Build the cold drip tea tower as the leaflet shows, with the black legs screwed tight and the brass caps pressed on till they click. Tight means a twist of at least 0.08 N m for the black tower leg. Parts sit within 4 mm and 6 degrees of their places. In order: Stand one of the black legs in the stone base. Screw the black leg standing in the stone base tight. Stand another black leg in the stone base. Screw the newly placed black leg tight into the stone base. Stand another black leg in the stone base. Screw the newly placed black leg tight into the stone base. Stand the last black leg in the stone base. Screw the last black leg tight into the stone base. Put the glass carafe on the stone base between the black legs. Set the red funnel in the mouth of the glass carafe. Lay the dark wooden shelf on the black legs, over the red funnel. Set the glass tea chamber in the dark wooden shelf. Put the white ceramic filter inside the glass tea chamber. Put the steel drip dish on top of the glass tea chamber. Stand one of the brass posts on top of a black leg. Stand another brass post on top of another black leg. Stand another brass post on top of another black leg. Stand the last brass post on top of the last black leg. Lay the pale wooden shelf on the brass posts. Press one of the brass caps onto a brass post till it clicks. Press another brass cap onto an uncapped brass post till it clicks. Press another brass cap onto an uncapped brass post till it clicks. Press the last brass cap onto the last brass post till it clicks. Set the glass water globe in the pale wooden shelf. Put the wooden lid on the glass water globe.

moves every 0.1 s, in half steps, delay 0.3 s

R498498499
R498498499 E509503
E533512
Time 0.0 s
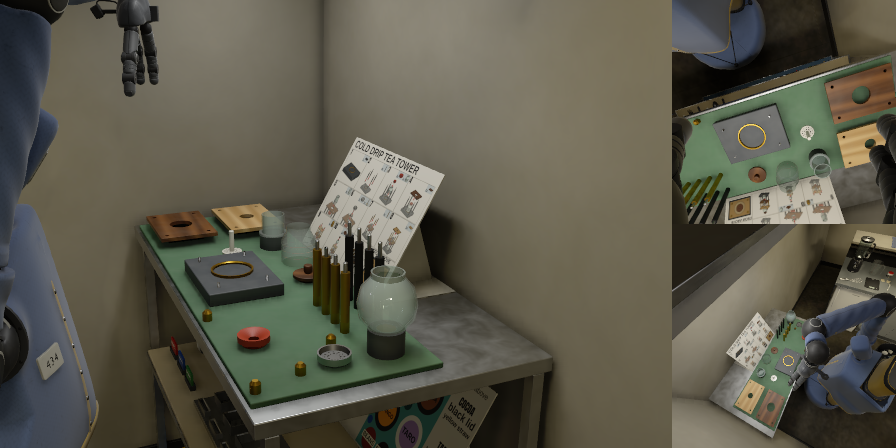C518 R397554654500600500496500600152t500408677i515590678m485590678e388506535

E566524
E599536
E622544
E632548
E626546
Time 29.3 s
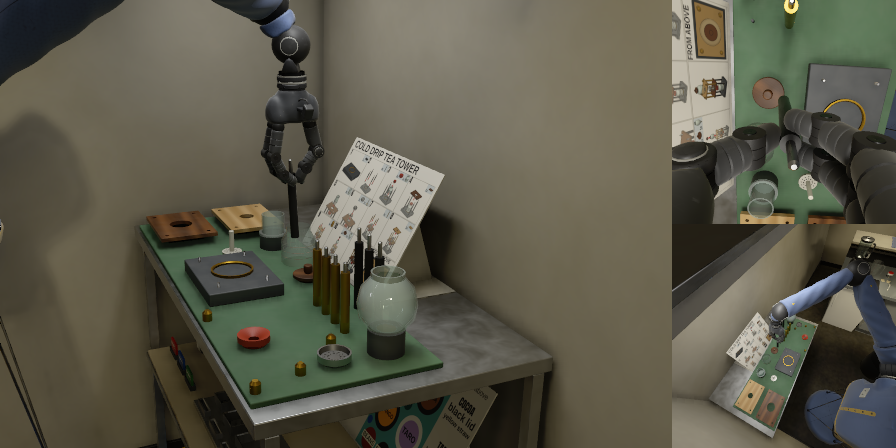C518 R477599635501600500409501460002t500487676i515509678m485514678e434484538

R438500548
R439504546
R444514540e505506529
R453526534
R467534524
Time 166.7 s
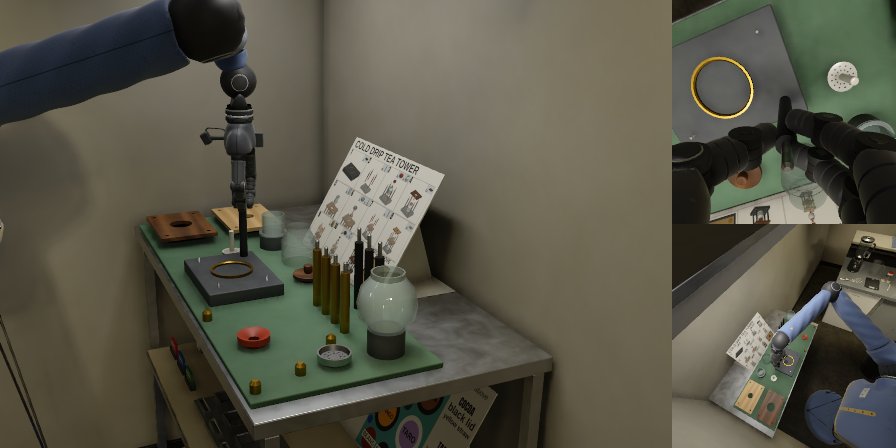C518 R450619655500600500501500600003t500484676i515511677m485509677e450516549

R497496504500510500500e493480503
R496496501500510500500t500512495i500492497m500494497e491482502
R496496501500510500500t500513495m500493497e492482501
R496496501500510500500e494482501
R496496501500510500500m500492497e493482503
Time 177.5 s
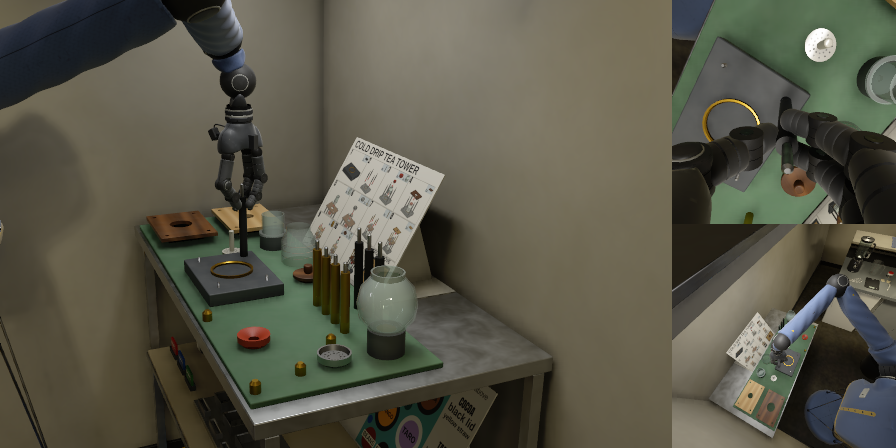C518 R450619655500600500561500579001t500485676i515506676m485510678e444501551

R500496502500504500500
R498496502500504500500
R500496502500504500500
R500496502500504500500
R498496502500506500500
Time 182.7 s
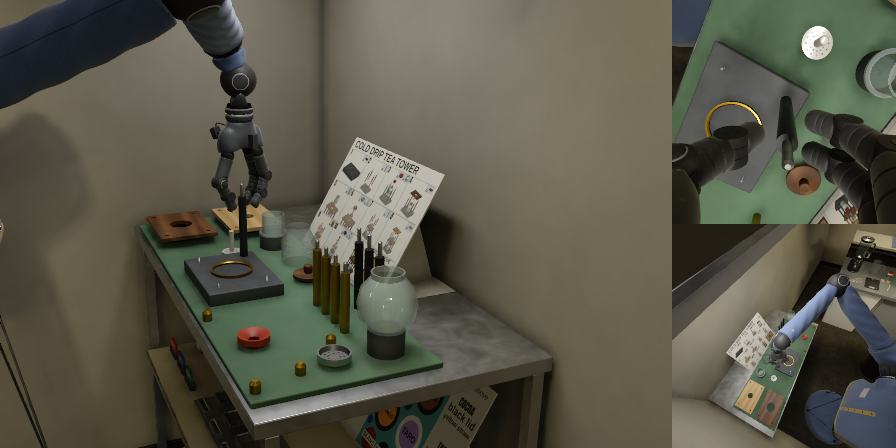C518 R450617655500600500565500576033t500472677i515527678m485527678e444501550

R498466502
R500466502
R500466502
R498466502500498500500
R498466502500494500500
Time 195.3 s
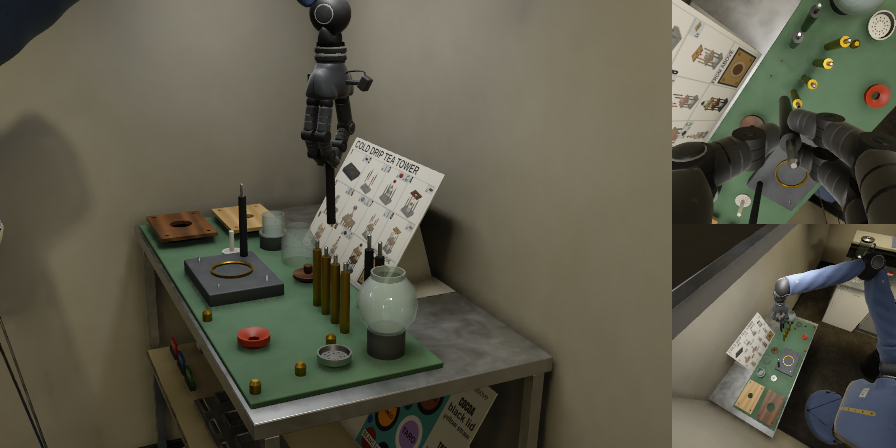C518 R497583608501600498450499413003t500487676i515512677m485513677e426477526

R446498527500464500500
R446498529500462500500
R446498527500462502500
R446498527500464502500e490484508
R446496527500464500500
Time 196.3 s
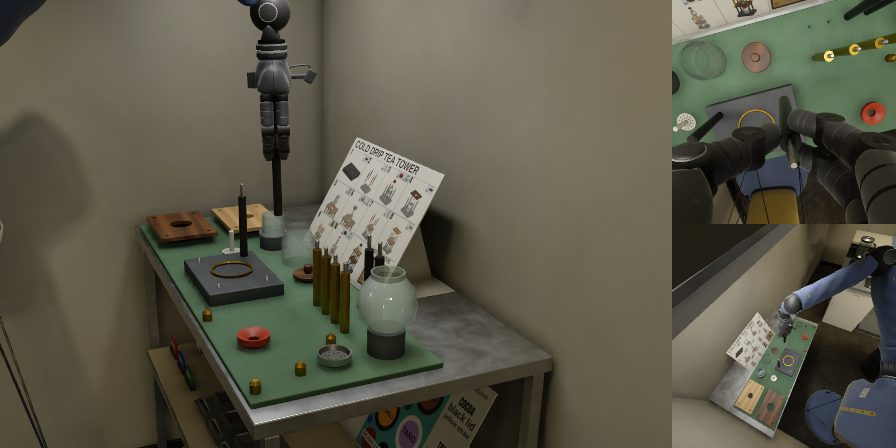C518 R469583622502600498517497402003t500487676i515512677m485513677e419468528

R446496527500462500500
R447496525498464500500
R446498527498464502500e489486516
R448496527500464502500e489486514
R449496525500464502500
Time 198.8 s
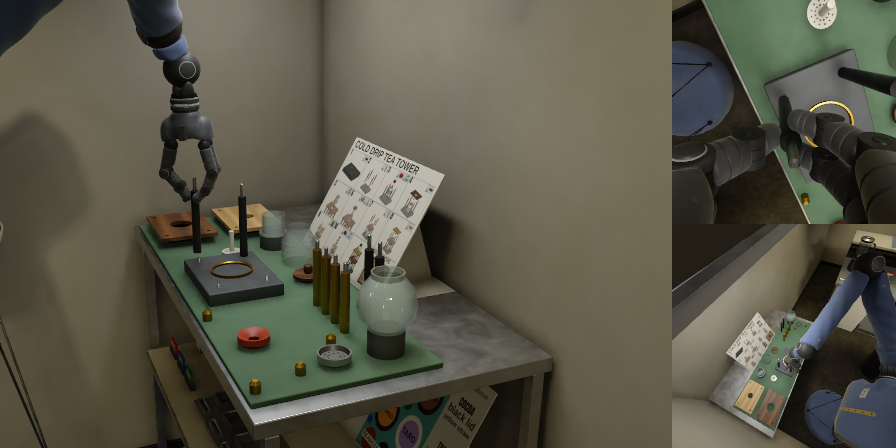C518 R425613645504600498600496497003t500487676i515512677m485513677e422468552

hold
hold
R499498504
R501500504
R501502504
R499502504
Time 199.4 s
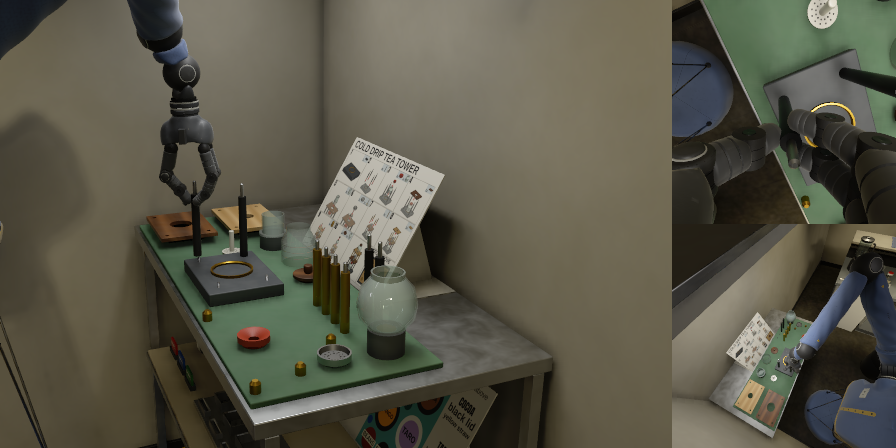C518 R425614645504600499600496497003t500487676i515512677m485513677e423469552

R498500502
hold
R496498501
hold
hold
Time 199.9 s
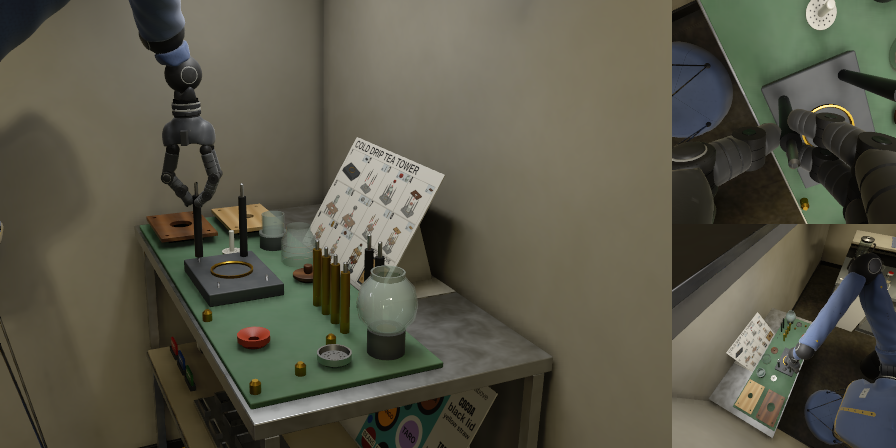C518 R426615645504600499600496497003t500487676i515512677m485513677e423470553

hold
R498498502
R498500502
hold
R498500502
R498502502
R498502502
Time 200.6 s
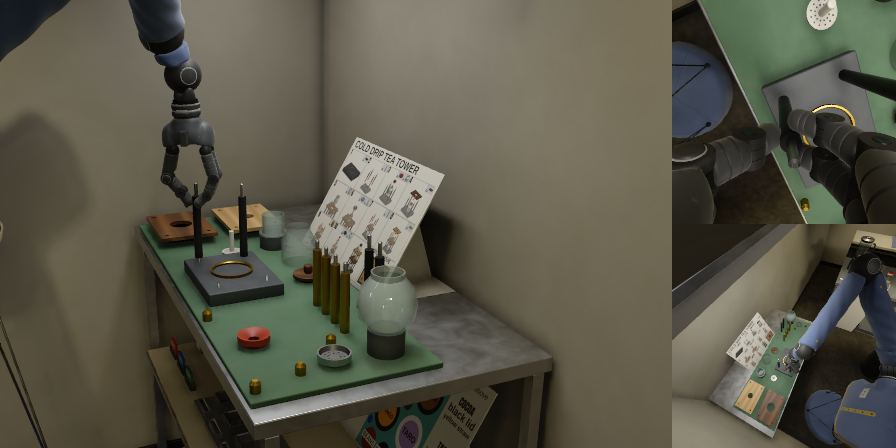C518 R425615645504600499600496497003t500487676i515512677m485513677e424470553

R498502502
hold
R498500500
R498500500
R498502502
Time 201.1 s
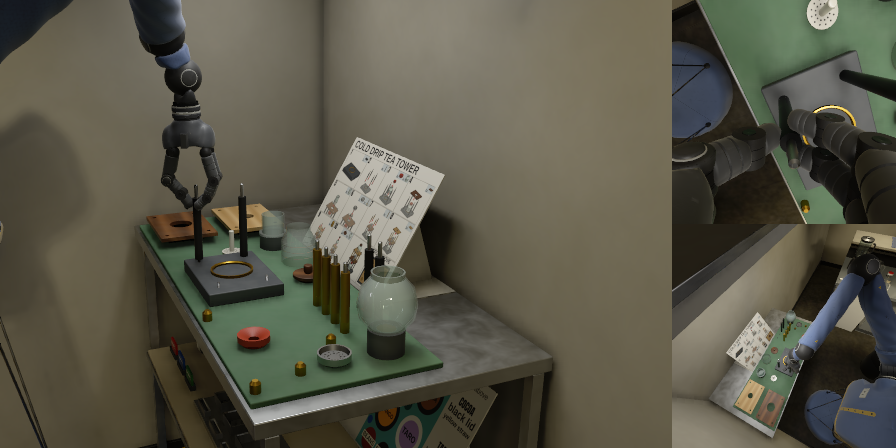C518 R425616645504600499600496497003t500487676i515512677m485513677e424471554

hold
R498500502
R498500502
R500500502
R500502502
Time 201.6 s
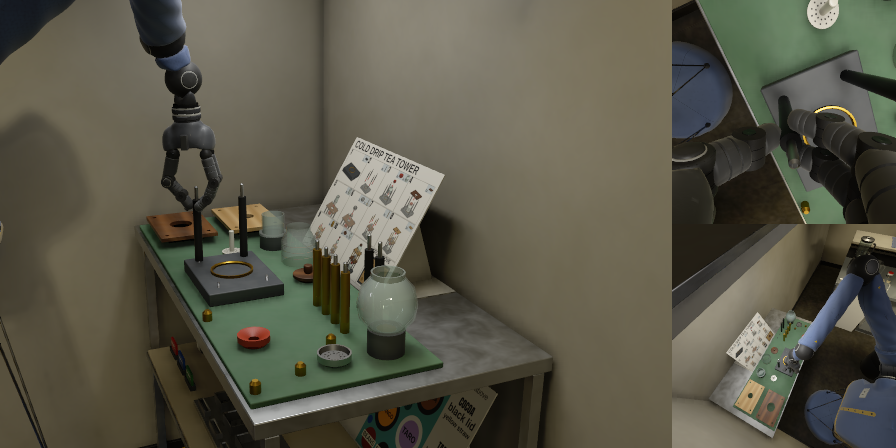C518 R425617645504600499600496497003t500487676i515512677m485513677e425471554

hold
hold
R498500502
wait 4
R498498502
R498496502
hold
R500496502
R500494502
hold
R498498502
R498500502
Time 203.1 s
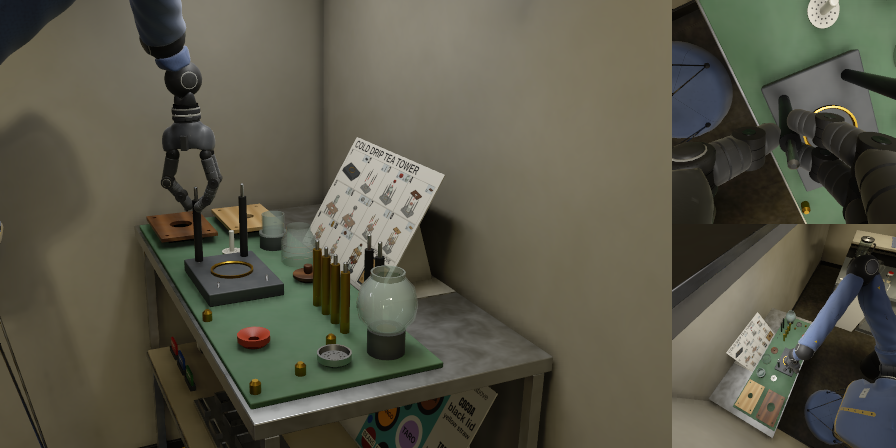C518 R425617645504600499600496497003t500487676i515512677m485513677e425471554

R498502502
hold
R498504500
R498502500
R496500499
R496500501
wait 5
R496498501
R493498503
R495496503
R497494504
R497496504
R497498504
R498500502
R498502502
R498504502
R497502504
R499500506
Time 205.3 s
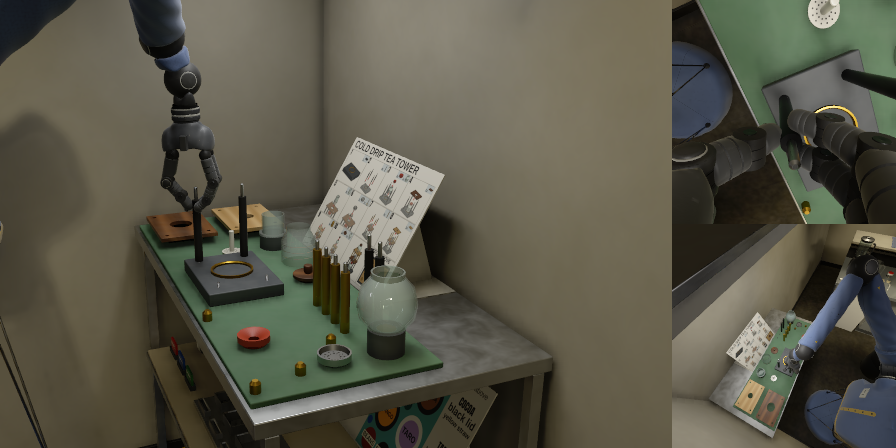C518 R425617645504600499600496497003t500487676i515512677m485513677e425471554

R500498502
R500498500
R500500500
hold
R498502502
hold
R502500500
R504498501
hold
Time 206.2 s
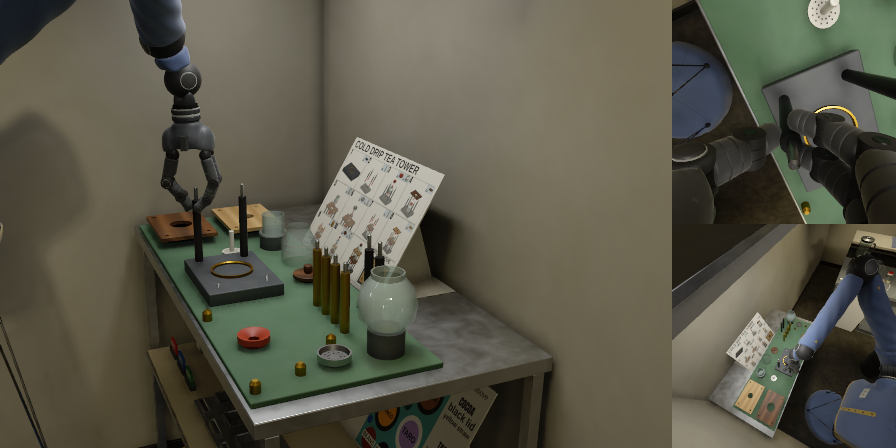C518 R425617645504600499600496497003t500487676i515512677m485513677e425472554

R502496500500500498500
R500496500
R498498500
R498500500
hold
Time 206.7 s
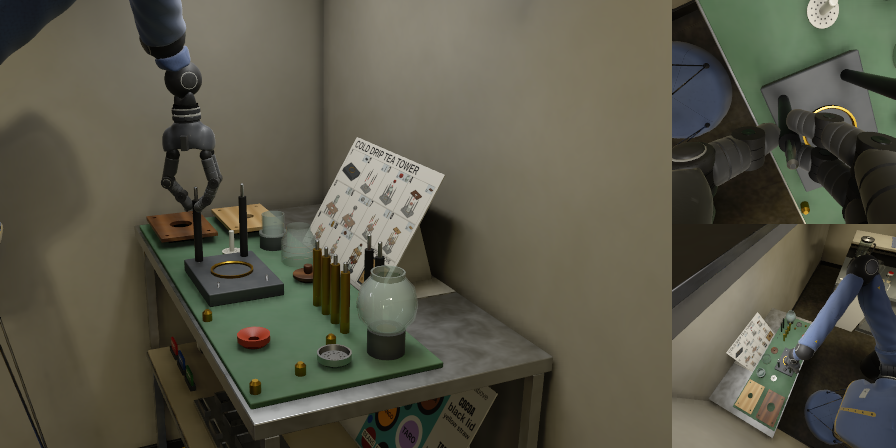C518 R426617645504600499600496498003t500486676i515511677m485512677e425472553

R498502500
hold
R500498498
R498498498
R496500499
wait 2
R498502500
hold
R496498497
hold
R496500499
R496502501
hold
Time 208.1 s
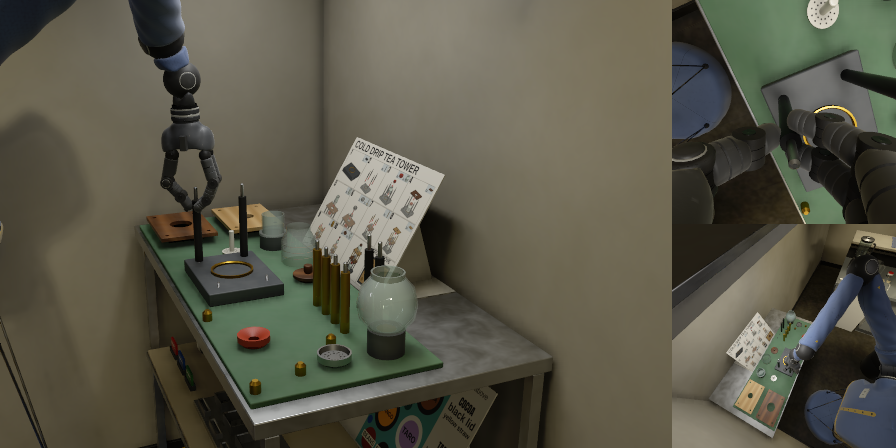C518 R425617645504600499600496498003t500487676i515512677m485512677e425472553

hold
R496502499
R496498499
hold
R498500502
R498502502
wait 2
R494500501
hold
R494498501
R493496503
R497496504
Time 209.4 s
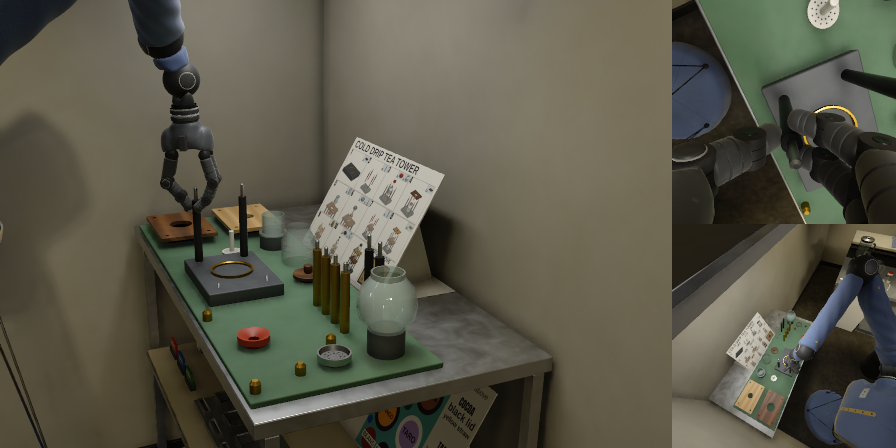C518 R425617645505600499600495497003t500488675i515512677m485513677e425472553

R497498504
hold
R498500502
R498502502
hold
R495502503
R497500506
R497498504
R498498502
R498500502
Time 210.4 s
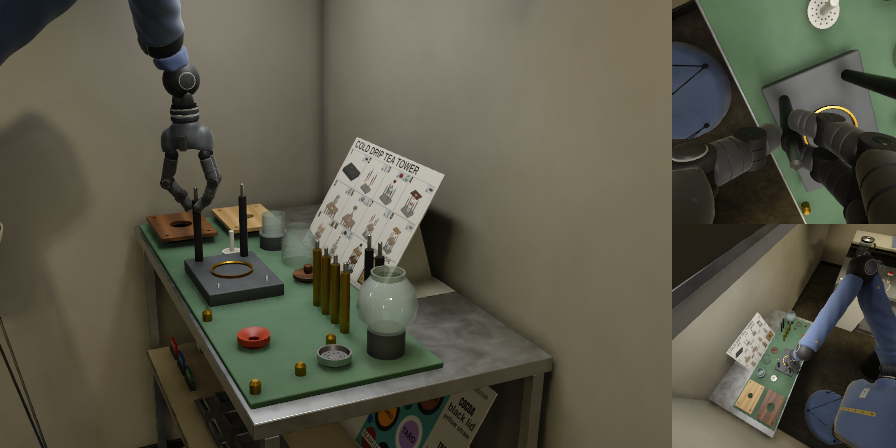C518 R425617645505600499600495497003t500488675i515513677m485513677e425472554

hold
R498502502
hold
R499500506
R499498504
R500498502
R498500500
hold
R498502502
R500502502
R501498504
R503498507
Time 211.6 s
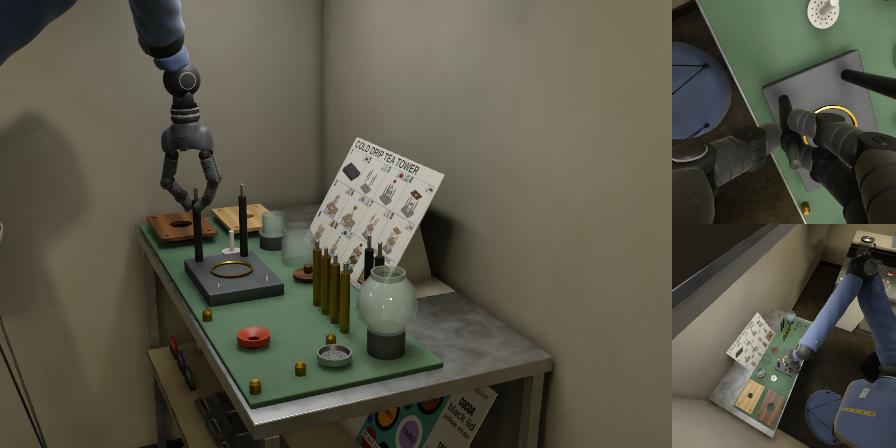C518 R425617645505600499600495497002t500488675i515512677m485513677e425472553

R503496507
R503494505
R500496502
R498498500
R498500500
R498502502
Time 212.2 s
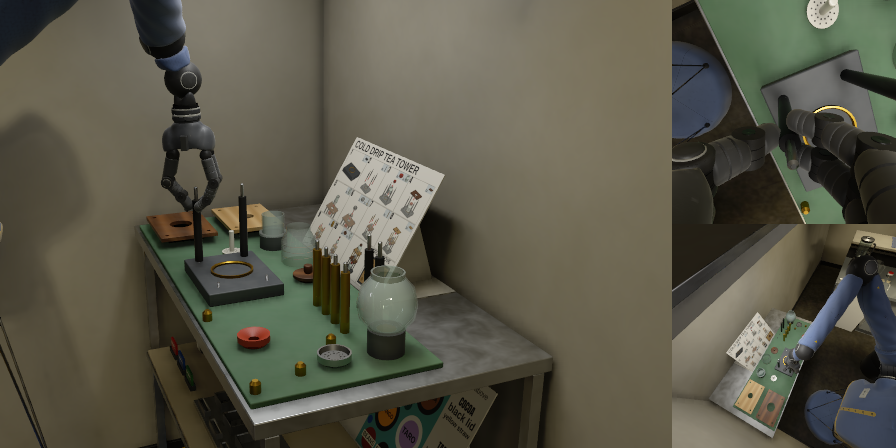C518 R426617645504600499600496497003t500487676i515511677m485512677e426472553

R500502502
hold
R504500503
R500498500
R498498500
R498500500
R498502500
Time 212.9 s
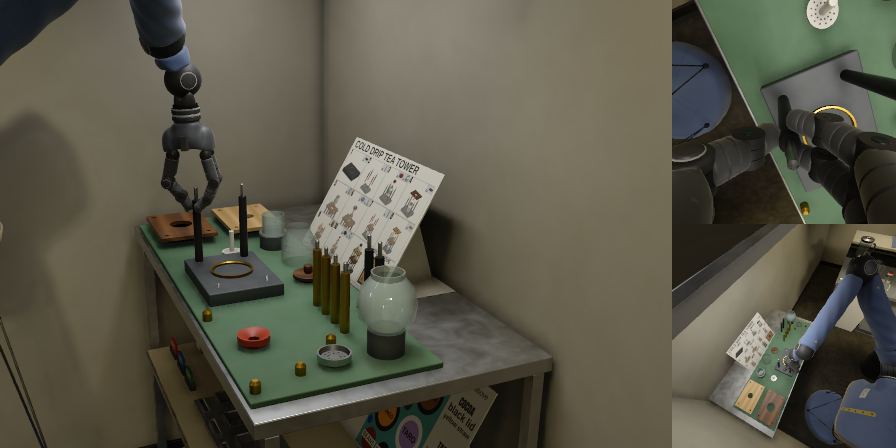C518 R426617645504600499600496498003t500486676i515511677m485512677e426472553

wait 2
R500500500
R502498498
R504498499
R500496498
R496496499
R496498499
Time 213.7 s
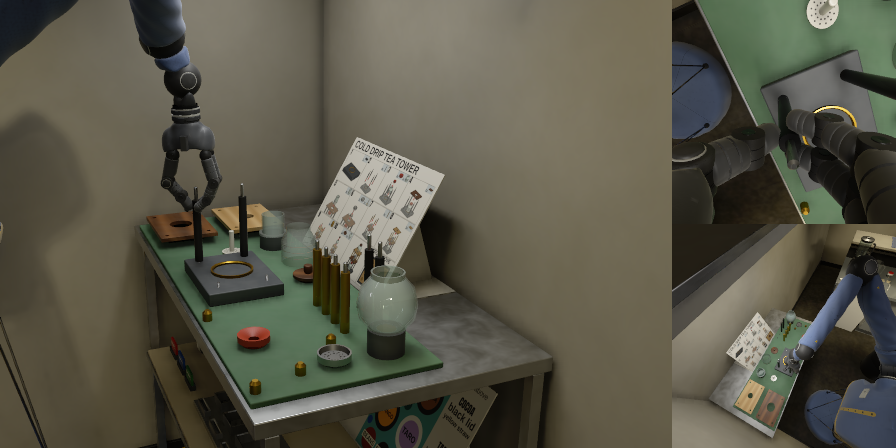C518 R426617645504600499600496498003t500486676i515511677m485512677e426472553

R496500499
R498502500
R498502500
R498502498
R501500496
R498498498
R496500499
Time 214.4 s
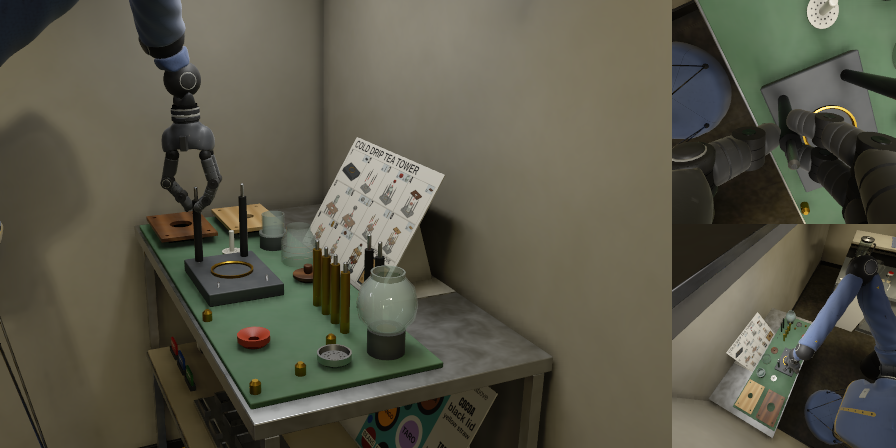C518 R425617645504600499600496498003t500487676i515511677m485512677e426472553

hold
R498502502
hold
R498502500
R496500497
R497500495
R497498493
R495496495
R496498499
R496498501
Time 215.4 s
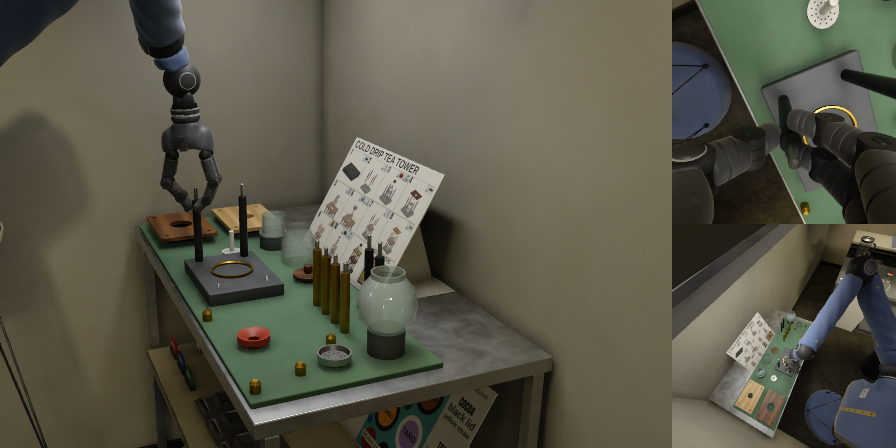C518 R425617645505600499600495498003t500487676i515512677m485512677e426472552

R496500501
R496502501
R498502502
R496502499
R494500497
R494498499
R496500501
R497500504
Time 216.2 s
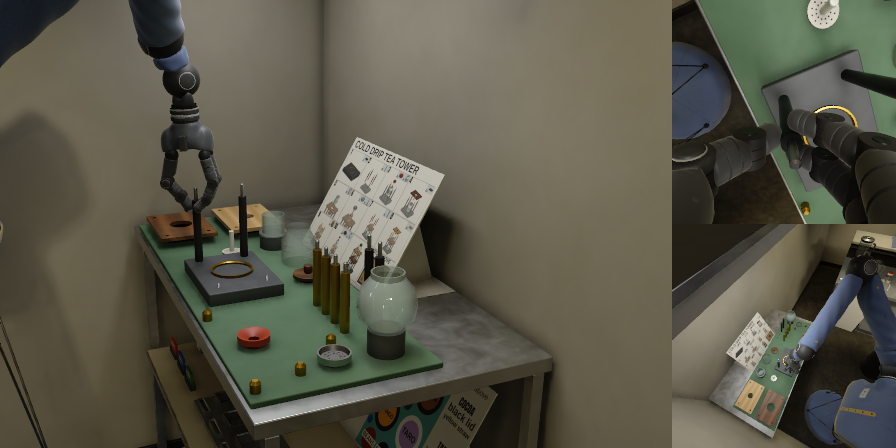C518 R425617645505600499600495498002t500488675i515512677m485513677e426472553

R497502504
hold
R498504502
R496502501
R493500503
R495500503
R498500502
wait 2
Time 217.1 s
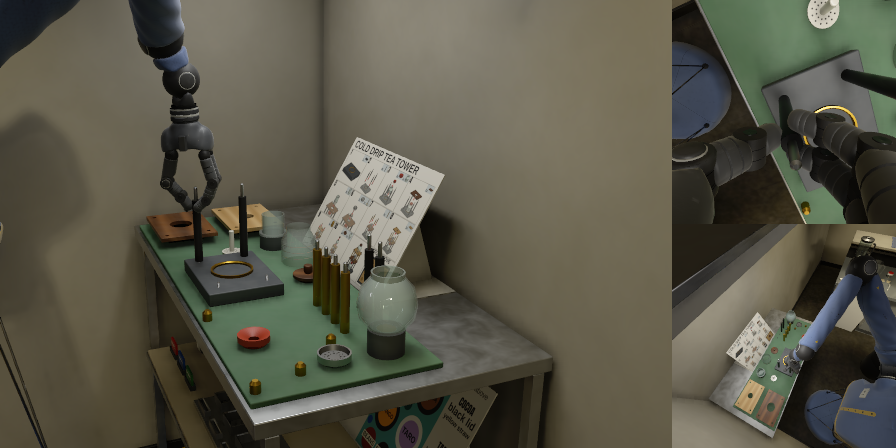C518 R425617645505600499600495497002t500488675i515512677m485513677e426473553

hold
R495500503
R493498505
hold
R495496505
hold
R497498504
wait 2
R497498504500516500500
R497498504500532500500
R497498506500538500500
R497498504500538500500
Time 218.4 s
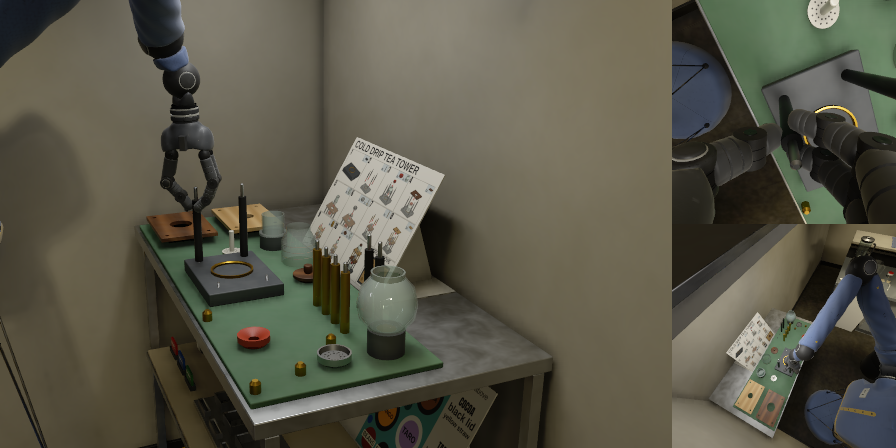C518 R425617645505600499600495493002t500488675i515512677m485513677e426473553

R497498504500538500500
R499498506500538500500e508508503
R499498506500538500500e506508503
R499498504500540500500e508510501
R499498504500540500500
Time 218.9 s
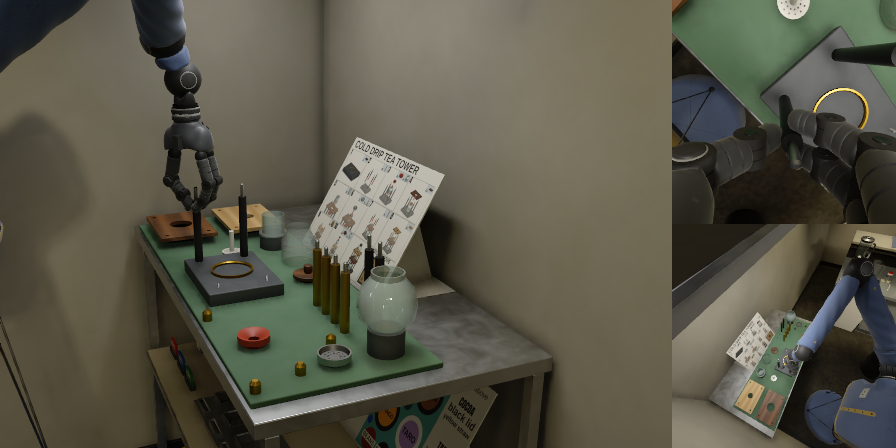C518 R425617646504600497591496459002t500488675i515512677m485513677e428475554

R499498504500538500500
R499498504500538500500
R499498504500538500500
R497498504500538500500
R497498504500538500500e506510499
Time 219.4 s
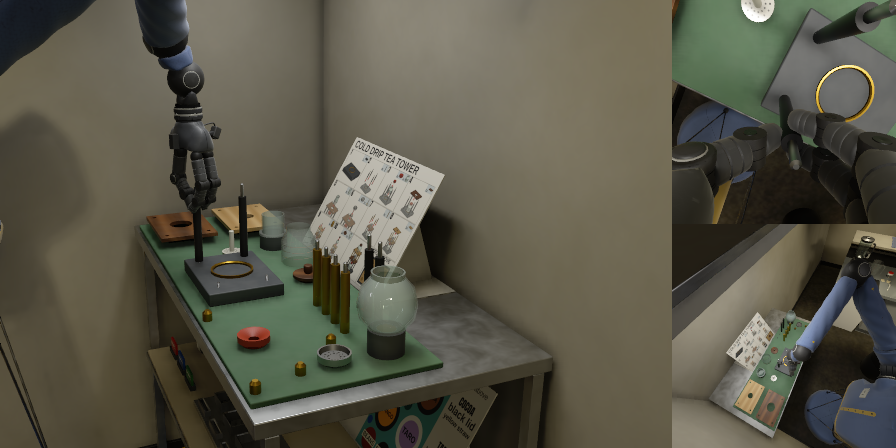C518 R426617646502600496570496429002t500488675i515512677m485513677e430477554

R499498504500538500500
R497498504500538500500
R498498502500540500500
R500498502500538500500
R500498502500538500500
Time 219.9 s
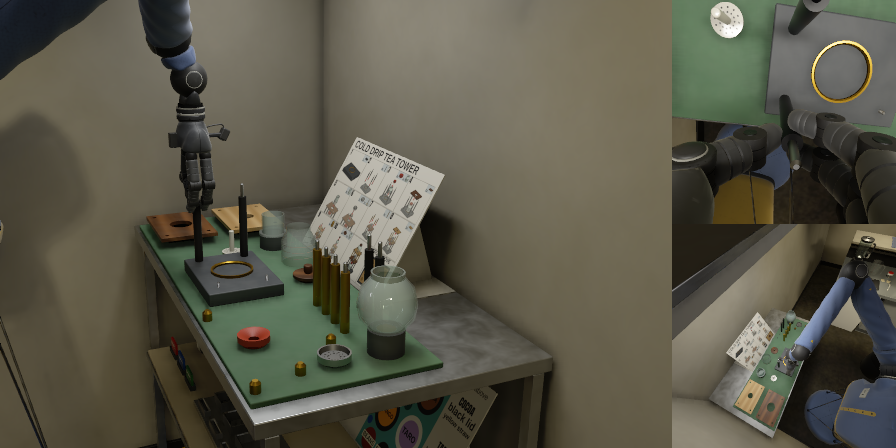C518 R426617646501600495540496409002t500488675i515513677m485513677e432480553

R498498502500538500500e507510497
R498498502498538500500
R497498504498538500500
R498498502500538500500
R498498502500538500500
